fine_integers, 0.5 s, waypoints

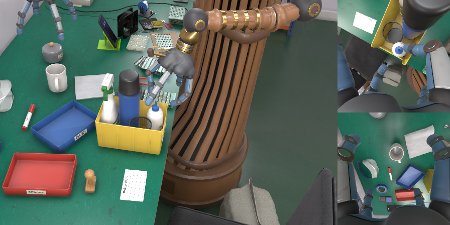R 637 -236 295, 3 0 -100, 0 100 0, 195, tips 0 -110 179, 109 0 179, 0 109 179, -109 0 179. L 450 256 194, 41 2 -91, 41 -90 16, 67, tips 0 46 178, 145 0 158, 0 -41 178, -146 0 158. Camera 1136 1098 1096, -48 -57 -67, -79 60 6
63663,-23620,29481,-26,31166,-55,19540,0,-10957,17894,10936,-11,17900,0,10936,17900,-10936,-12,17900,44960,25650,19397,29207,6816,6330,6700,0,4590,17835,14510,0,15801,0,-4070,17805,-14564,0,15797

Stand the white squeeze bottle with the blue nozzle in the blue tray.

63516,-23927,29475,-30,31172,-70,19540,0,-10956,17894,10935,-12,17900,0,10935,17900,-10935,-12,17900,46281,24622,18404,29157,7015,6522,6740,0,4348,17926,14624,0,15701,0,-4356,17884,-14544,0,15722
